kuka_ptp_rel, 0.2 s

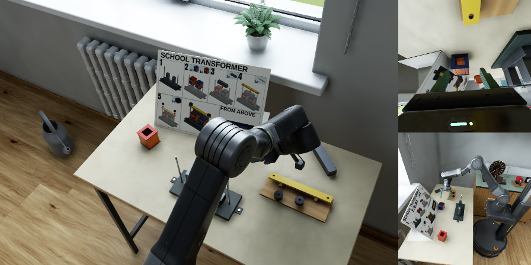R joints 5 56 58 46 78 67, 667 61 91, -3 70 -71, -100 -5 0, 72. Torso joints 405. Base. Camera 11 -308 1110, 47 43 -77, 58 -81 -10

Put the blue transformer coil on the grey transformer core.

PTP_REL {A1 0.90, A2 3.22, A3 -2.91, A4 4.05, A5 2.06, A6 -1.27}
